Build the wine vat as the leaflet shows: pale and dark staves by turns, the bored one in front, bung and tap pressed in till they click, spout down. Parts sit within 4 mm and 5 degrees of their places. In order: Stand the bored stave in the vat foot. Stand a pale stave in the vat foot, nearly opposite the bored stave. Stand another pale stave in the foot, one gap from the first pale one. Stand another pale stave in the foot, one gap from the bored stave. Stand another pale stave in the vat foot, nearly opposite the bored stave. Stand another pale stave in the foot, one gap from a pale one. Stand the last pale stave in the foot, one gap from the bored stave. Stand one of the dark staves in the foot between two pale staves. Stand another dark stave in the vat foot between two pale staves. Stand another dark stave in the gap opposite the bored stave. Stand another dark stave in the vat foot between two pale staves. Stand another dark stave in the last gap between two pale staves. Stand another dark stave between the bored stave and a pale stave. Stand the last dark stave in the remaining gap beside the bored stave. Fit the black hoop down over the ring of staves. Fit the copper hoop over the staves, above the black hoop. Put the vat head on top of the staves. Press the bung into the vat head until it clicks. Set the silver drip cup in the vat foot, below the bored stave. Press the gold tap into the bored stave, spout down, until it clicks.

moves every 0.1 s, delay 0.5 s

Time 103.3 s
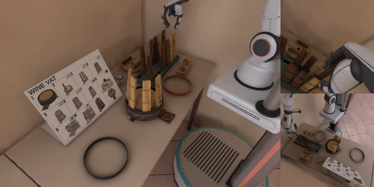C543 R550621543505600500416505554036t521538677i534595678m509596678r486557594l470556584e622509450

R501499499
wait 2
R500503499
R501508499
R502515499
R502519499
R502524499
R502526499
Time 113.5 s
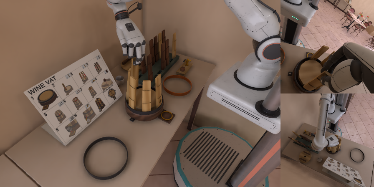C543 R498625449498600499553500415005t522552676i533577678m509578678r485561579l469560572e571535446

R504503498
R504503497502500501500
R504503498
R503502499
R502503500
R502504500
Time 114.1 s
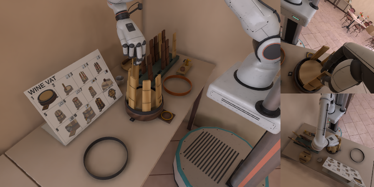C543 R498626449497600499553501415005t522552676i533577678m509578678r485561579l469560572e571534446

R502504500
R502503500
R502503500
R502504500
R502504501
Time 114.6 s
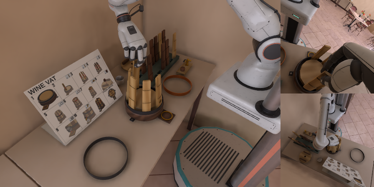C543 R499628448496600501553503415005t522552676i533577678m509578678r485561579l469560572e572533445

R501504501
R501503500
R501502499
R501501499
hold
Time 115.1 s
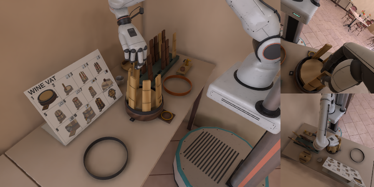C543 R499631448496600501553503415005t522552676i533577678m509578678r485561579l469560572e572534445

hold
hold
R502499500
R502500501
R502501501499500499500
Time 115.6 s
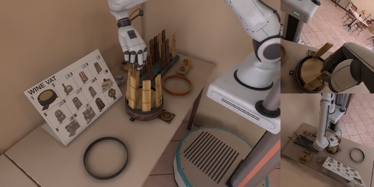C543 R499633448496600501553503415005t522552676i533577678m509578678r485561579l469560572e571535445

R502502501
R502502501
R502499500
R501499500
R501499500
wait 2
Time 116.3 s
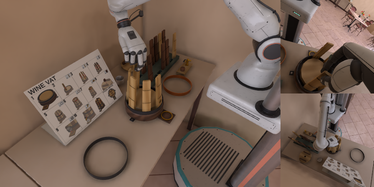C543 R499634448498600500553501415005t522552676i533577678m509578678r485561579l469560572e570536446

hold
Rt504531488i497483493m499485493r500501500
Rt501514495i499492497m500493497
Rt500499500i499500500m500501500r500500499
Ri499501500r500499500
Rt500499500i499502500m500502500
Rt500499500i500502500m500502500
Rt500497500i500504500m500504500
Rt500491500i500511500m500510500r500499506l501498505
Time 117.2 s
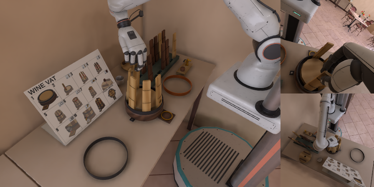C543 R499634448497600500553502415005t522551676i534577678m509578678r486561579l469560572e570536446

Rt500492500i500511500m500510500r500498505l500498504
Rt500496500r500498510l501497508
Rl500499505
Ri501500500r500499506l500501504
Ri501500500r500500503l500500502
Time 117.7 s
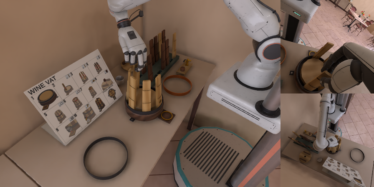C543 R499634448497600500553502415014t521547677i533582678m509583678r486560580l469560572e570536446

R502497500t500496500i500503500m500504500r500500503l500500502
R502493500
R502489500t500497500l501499502
R501486499
R501485499
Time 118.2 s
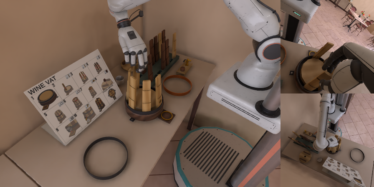C543 R499634448497600500553502415029t521541677i534592678m509592678r486557591l469557581e570536446

R501483499
R501484500
R501486500
R502490500
R502492500
